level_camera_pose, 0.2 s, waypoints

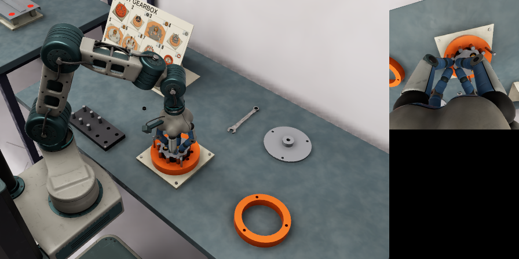R -54 985 876, 0 100 0, 15 0 99, 14, tips 0 -17 157, 17 0 157, 0 17 157, -17 0 158. Base. Camera 1966, 0 72 69, 100 0 0
R487746469500600500515500599014t500500500i500500500m500500500r500500500 B500500500

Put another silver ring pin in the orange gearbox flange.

R469744482500600500515500599023t500496500i504500501m500504501r495500500
